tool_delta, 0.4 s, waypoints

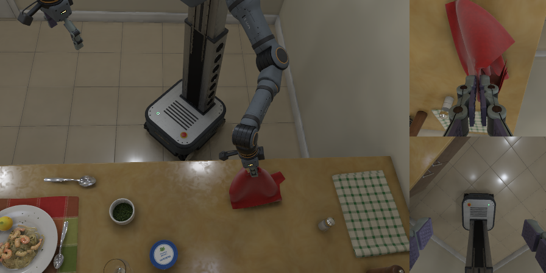R -342 794 718, 0 100 0, -75 0 66, 106. L 269 1117 439, 32 94 -12, 1 12 99, 3. Camera 1295, 7 89 45, 100 -8 0

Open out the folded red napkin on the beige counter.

R500500500500500500501 L534536501490481502497
